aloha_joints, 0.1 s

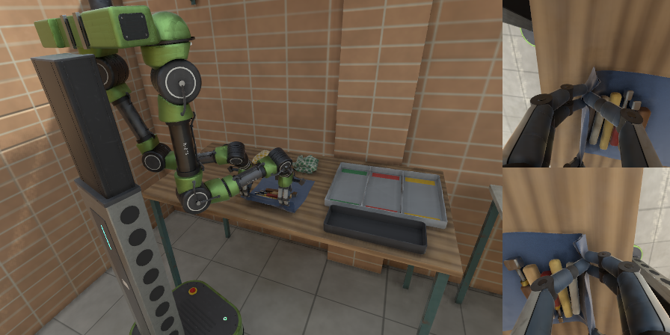R joints 21 -8 110 22 -72 141, 439 -325 57, -6 -2 -100, -96 -28 7, 0, tips 0 -5 143, 12 6 145, -12 7 145. L joints -56 12 87 -34 -87 -110, 389 -144 60, -7 -2 -100, 96 27 -7, 0, tips 0 5 141, 12 -7 144, -12 -6 144. Torso joints 730. Base. Camera -375 -928 771, 63 62 -47, 66 -74 -8
[-0.978, 0.202, 1.523, -0.593, -1.514, -1.917, 0.00, 0.000, 0.005, 0.141, 0.012, -0.007, 0.144, -0.012, -0.006, 0.144, 0.371, -0.144, 1.911, 0.383, -1.261, 2.467, 0.00, 0.000, -0.005, 0.143, 0.012, 0.006, 0.145, -0.012, 0.007, 0.145, 0.730, 0.000, 0.000, 0.000]

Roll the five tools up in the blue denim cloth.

[-0.925, 0.229, 1.535, -0.544, -1.535, -1.984, 0.00, 0.000, -0.010, 0.133, 0.012, 0.006, 0.138, -0.012, 0.007, 0.138, 0.324, -0.081, 1.898, 0.332, -1.323, 2.537, 0.00, 0.000, 0.004, 0.139, 0.012, -0.001, 0.142, -0.012, -0.001, 0.142, 0.730, 0.000, 0.000, 0.000]
